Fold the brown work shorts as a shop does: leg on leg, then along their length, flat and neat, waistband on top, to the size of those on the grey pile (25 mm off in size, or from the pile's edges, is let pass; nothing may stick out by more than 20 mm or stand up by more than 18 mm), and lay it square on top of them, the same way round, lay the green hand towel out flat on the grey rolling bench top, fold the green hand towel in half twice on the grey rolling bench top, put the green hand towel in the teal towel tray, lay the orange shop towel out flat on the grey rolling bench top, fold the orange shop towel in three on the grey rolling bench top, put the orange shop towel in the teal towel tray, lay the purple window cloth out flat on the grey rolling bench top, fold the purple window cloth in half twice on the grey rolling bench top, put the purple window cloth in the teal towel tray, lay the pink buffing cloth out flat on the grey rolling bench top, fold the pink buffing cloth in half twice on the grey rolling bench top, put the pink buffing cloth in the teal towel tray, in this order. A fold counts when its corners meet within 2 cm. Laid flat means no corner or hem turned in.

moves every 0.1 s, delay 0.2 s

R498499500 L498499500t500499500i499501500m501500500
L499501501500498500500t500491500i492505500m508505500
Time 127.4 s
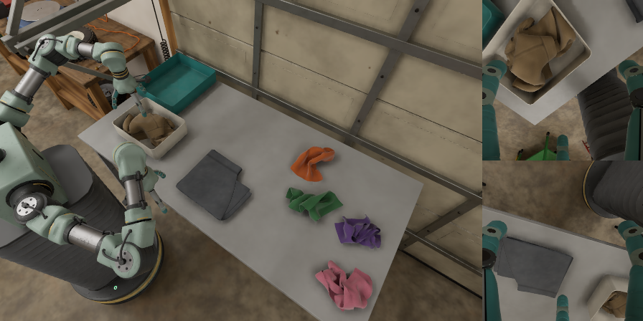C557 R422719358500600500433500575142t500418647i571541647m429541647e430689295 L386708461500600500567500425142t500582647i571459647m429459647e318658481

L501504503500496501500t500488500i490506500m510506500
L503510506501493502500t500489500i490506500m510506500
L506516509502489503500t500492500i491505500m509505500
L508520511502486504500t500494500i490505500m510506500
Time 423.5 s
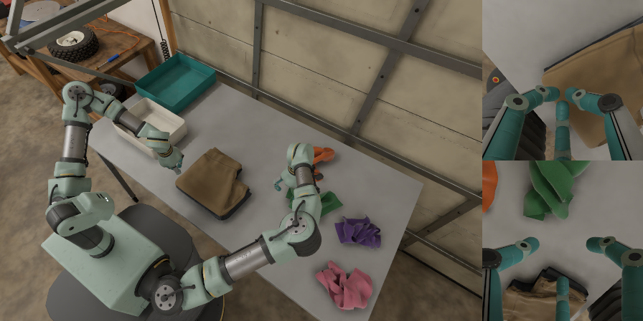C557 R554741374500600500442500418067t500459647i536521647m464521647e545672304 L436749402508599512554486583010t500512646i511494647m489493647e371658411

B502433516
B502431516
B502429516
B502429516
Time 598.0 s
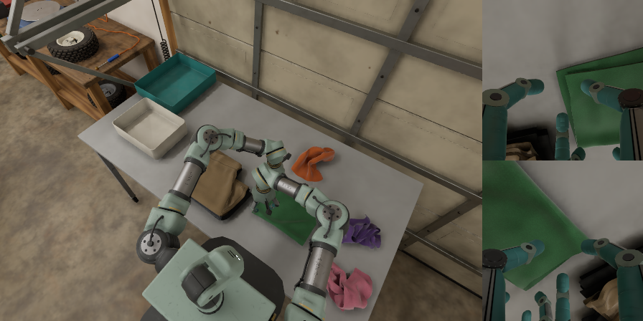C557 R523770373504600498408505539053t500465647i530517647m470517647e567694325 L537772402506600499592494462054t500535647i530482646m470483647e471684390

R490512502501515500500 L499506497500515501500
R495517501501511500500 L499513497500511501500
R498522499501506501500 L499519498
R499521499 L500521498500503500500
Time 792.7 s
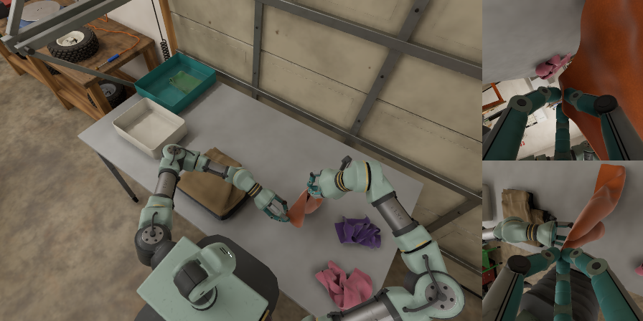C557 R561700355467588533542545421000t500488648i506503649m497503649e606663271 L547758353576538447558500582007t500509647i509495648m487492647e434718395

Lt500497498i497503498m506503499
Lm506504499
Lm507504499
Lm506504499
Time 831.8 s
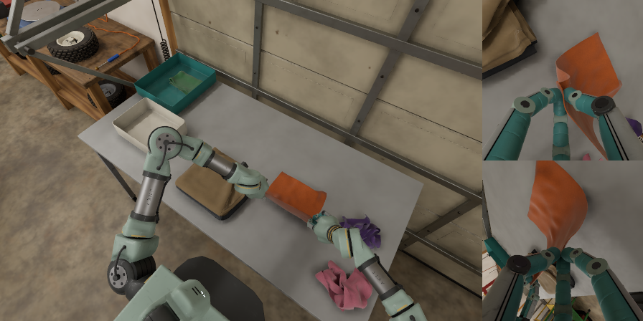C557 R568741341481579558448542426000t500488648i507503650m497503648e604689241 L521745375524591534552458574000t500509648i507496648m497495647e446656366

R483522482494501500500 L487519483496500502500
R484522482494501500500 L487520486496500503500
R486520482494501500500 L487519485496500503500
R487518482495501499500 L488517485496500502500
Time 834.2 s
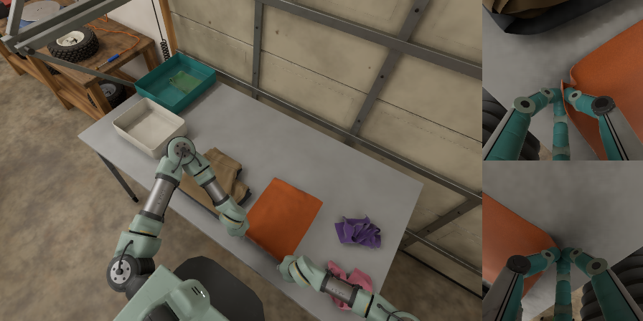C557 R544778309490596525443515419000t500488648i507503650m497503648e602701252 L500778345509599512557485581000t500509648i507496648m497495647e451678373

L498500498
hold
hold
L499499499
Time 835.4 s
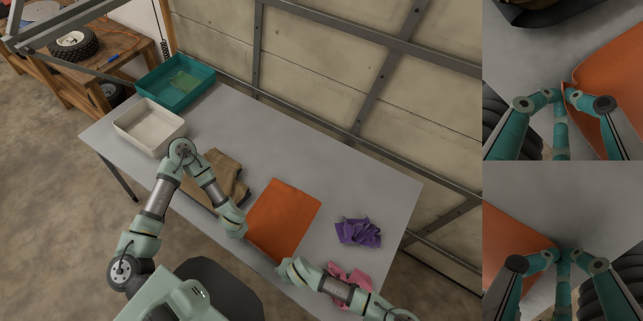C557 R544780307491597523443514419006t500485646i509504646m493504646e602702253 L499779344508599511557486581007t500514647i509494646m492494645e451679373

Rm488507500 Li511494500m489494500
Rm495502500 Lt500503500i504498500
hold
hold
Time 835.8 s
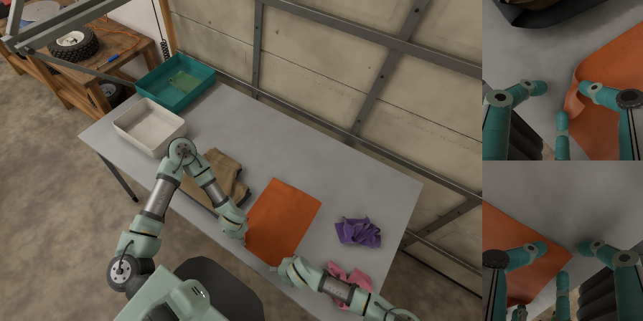C557 R544780307491597523443514419047t500468646i527516646m473516646e602702253 L499779344508599511557486581048t500532646i527484646m473484646e451679373

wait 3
R498499499 L498499498499500501500
R498498497498501501500 L497499496498500502500
R498498495496501502500e500496501 L495499494497500503500
R499497495494501503500 L494499491495500504500
R500497494494500502500 L493499490494500504500
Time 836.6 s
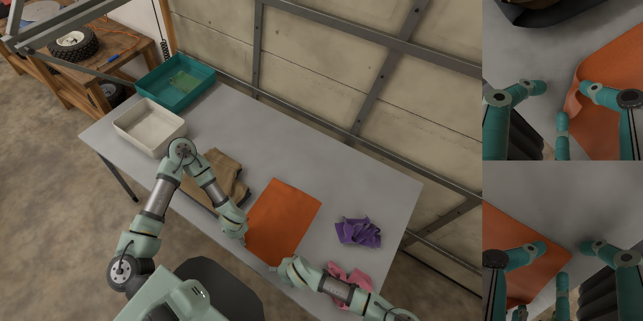C557 R543779307490597522443512419048t500468646i528516646m473515646e602701253 L499779343507599510557488581048t500532646i527484646m473484646e451679373

R499495494495500502500 L492499489494500504500
R499493494496500502500 L490499488494500504500
R498492495496500502500 L490499487494500504500e500501500
R499490496496499501500 L490498487494500504500
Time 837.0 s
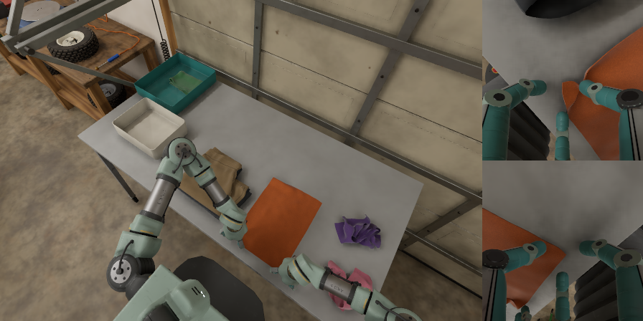C557 R543778304487598515442505419048t500468646i528516646m473515646e602699253 L496779339502600503557497582048t500532646i527484646m473484646e451680374

R498488498495499499500 L491496489495501504500
R499486500495500498500 L492492491496500503500
R498486501496500497500 L494488493497500502500
R498487500497500498500 L495486495
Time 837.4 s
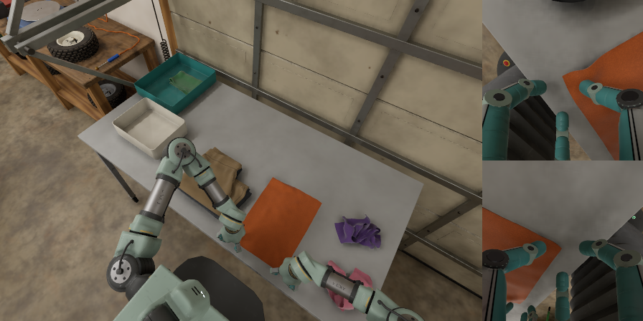C557 R543775303487599510443500418048t500468646i528516646m473515646e602696255 L493779335497600496558505581048t500532646i527484646m473484646e450679374

R498488499498500498500 L497486496499500501500
R498491499498500499500 L498487497499500501500
R499492499 L499489498
R499495499499500499500 L499492499
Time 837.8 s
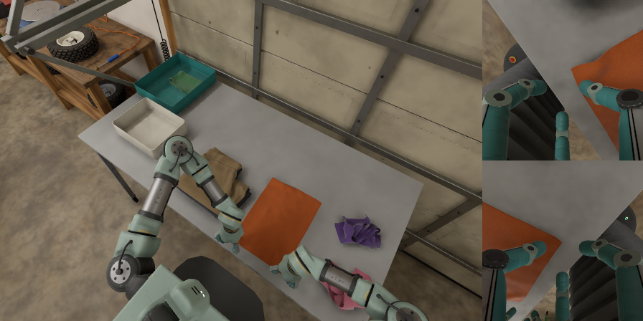C557 R543771303489599506442499418048t500468646i528516646m473515646e601692257 L492774333495600493557508581048t500532646i527484646m473484646e449676373

hold
hold
hold
hold
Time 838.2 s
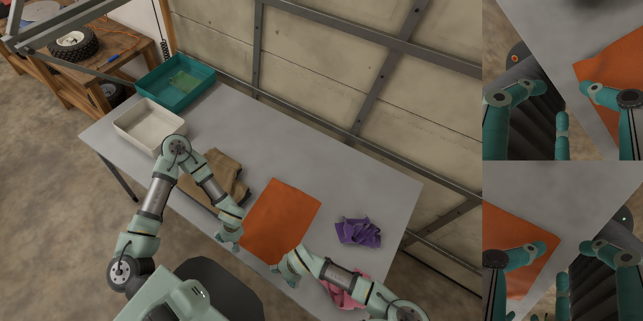C557 R543770303490599505442499418048t500468646i528516646m473515646e600692257 L492772333495600493557509581048t500532646i527484646m473484646e448675373

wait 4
R497500502499500500500t500497500i502501500m497502500 L502500500t500502500i503498500m497499500
R494502504498500499500 L504501501
R490504507497500499500i502501500 L507502502t500502500
R488506509496500498500 L509504504
R486507511495500498500e487501529 L511506505
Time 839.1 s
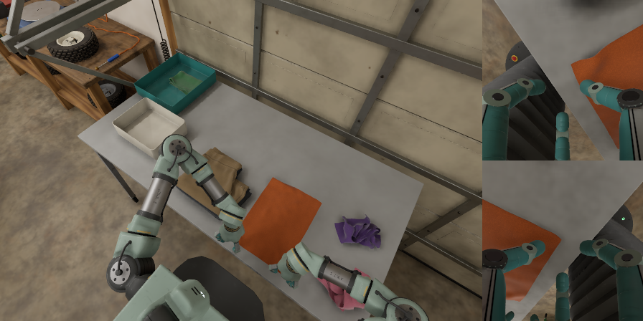C557 R542770304491600503442498418052t500466646i529517647m470517646e599692261 L493772333495600493557509581052t500534646i530483646m470483646e449676373

R486509512494499498500 L512507506
R489510511494499498500 L510508505
R492511508494500498500 L507508504
R496511505 L503508502
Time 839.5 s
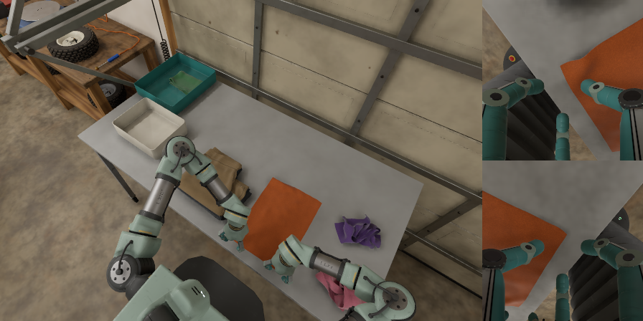C557 R537773308493600497443493418054t500465646i530517647m470517646e594693271 L497775335495600493557509581054t500534646i530482646m470483646e452678373

R497510503 L501507501
R499508501 L500506500
R499506500 L500505500
R500504499 L500504499
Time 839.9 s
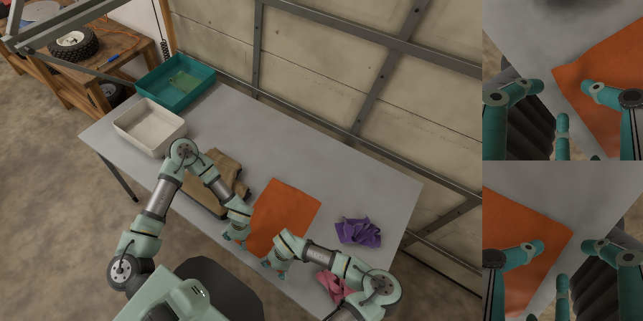C557 R536778310495600492443491419054t500465646i530517647m470517646e592695275 L498778337495600493557509581054t500534646i530482646m470483646e453680373

R499503499 L500503499
hold
hold
hold
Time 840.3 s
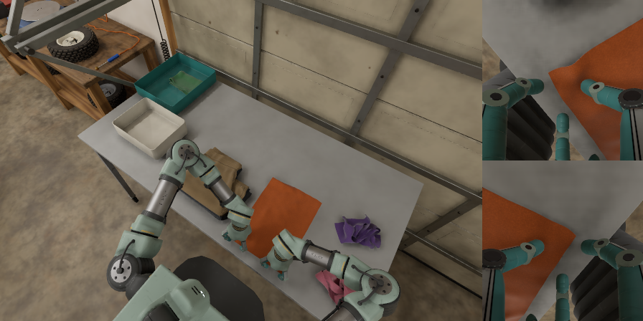C557 R536779310495600493443491419054t500465646i530517647m470517646e592696275 L499780337495600493557509581054t500534646i530482646m470483646e454681373

R499499499
R499500499 L499500499
hold
R499501499 L499501499
hold
R499501499 L499501499
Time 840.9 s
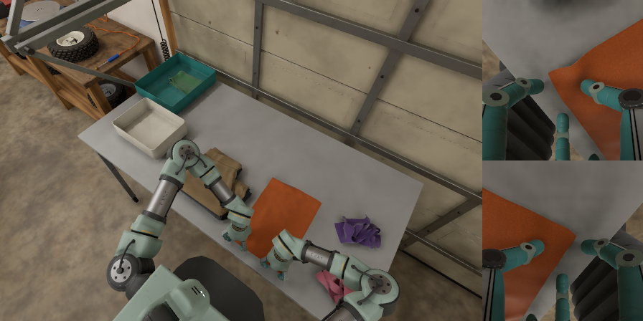C557 R536780310495600493443491419054t500465646i530517647m470517646e592697275 L499780337495600493557509581054t500534646i530482646m470483646e454682373

hold
R500501499 L499501499
hold
hold
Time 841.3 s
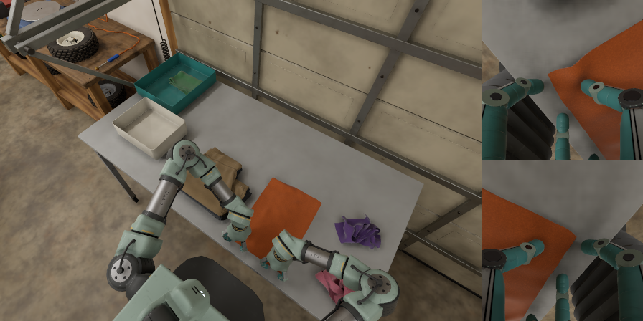C557 R536781310495600493443491419054t500465646i530517647m470517646e592697275 L499781337495600493557509581054t500534646i530482646m470483646e454682373

hold
R499499499
R498499498 L499500498
R497500496 L498500496
R496500495 L497500495
R497501495 L496500495
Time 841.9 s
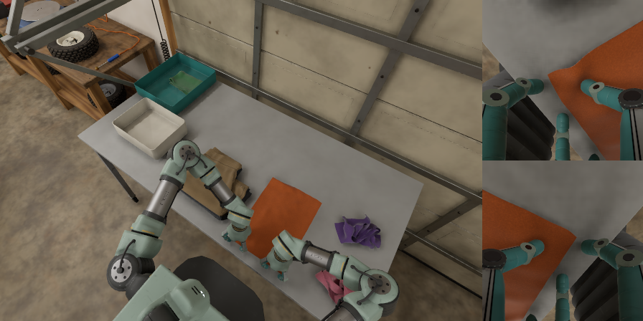C557 R536781310495600493443491419054t500465646i530517647m470517646e592698275 L499781336495600493557509581054t500534646i530482646m470483646e454683373

R497501496 L496500495
R497501495 L496500495
R496500495t500500501 L496500495
R496500494 L496500495
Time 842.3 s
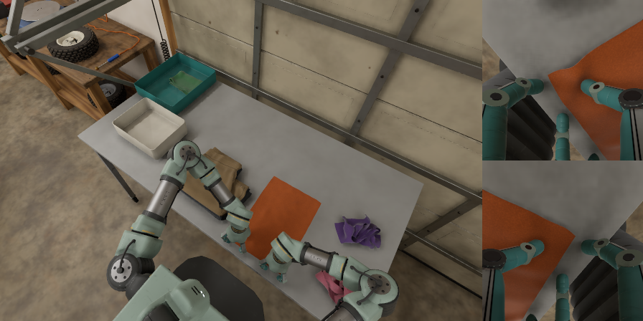C557 R535781309495600493442491419054t500465646i530517647m470517646e592698275 L498781335495600493557509581054t500535646i530482646m470483646e454683373

R496500495 L496500495
R496500495 L497500495
R496500495 L497500495
R496500495 L497499495t500500501
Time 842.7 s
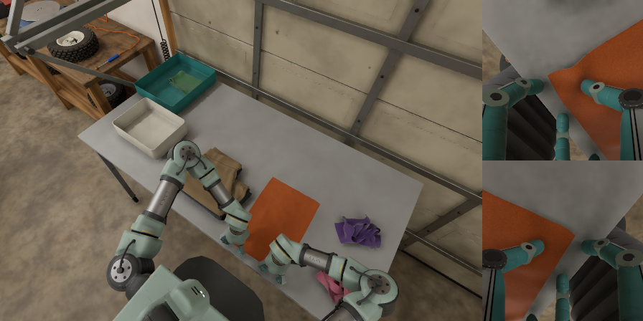C557 R534781307495600493442492419054t500465647i530517647m470517646e592698275 L497781333495600493557509581054t500535646i530482646m470483646e454683373

R497500495t500501500 L496500495
R497500495 L496500496
L497500497
R498500497
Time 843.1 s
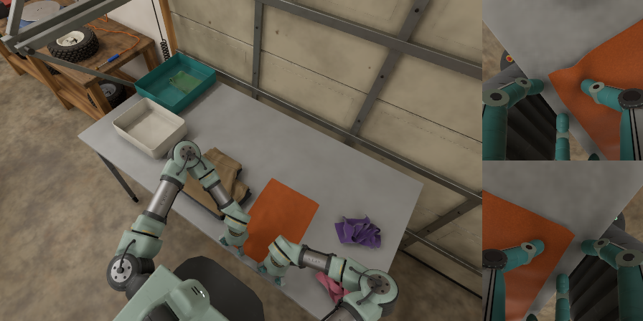C557 R533781306495600493443491419053t500465647i530517647m470517646e592698275 L496781332495600493557508581054t500535647i530482646m470483646e454683373

hold
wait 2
R499496499 L499497499t500500499
R498493499500500500500 L499494499500500500500
R499487499501500499500 L499488499501500499500
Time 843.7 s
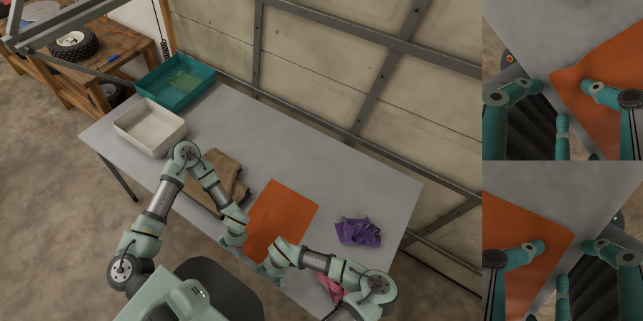C557 R533781305495600493442491419053t500466647i530517647m470517646e592698275 L495781332495600493557508581054t500535647i530482646m470483646e454683373

R499484499502500498500t500499500 L498484499502500499500
R499481499502499498500 L498482499502500499500
R498481499502499499500 L499482499502500499500
R498483500502500499500 L500485499502500498500
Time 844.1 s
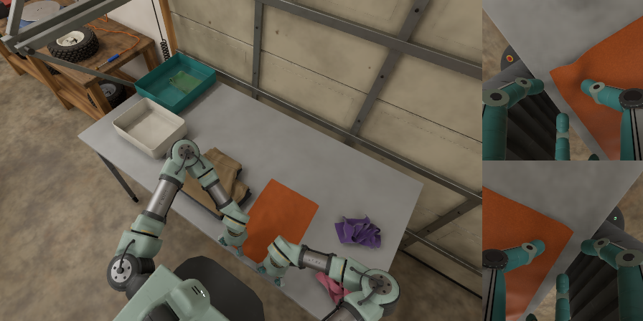C557 R532777305496600494442493419053t500466647i530517647m470517646e592695275 L495777332496600494558507582054t500535646i530482646m470483646e453679373

R498487500 L500489499
R499492499 L499494499
R499496499
hold
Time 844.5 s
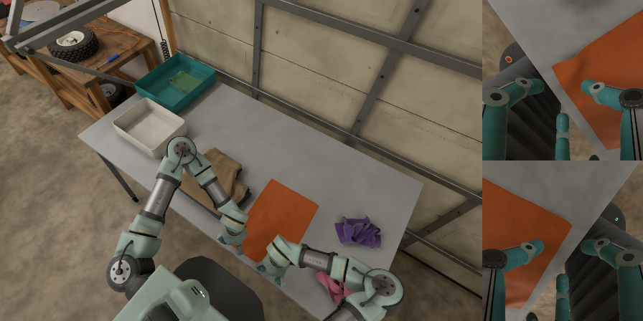C557 R532772305497600496442496418054t500465647i530517647m470517646e592692275 L495773332498600496558504582054t500535646i530482646m470483646e452677373

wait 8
R499501499 L499500499
R499503499 L499502499
R499507500 L499505499501500500500
R500509500 L498508499
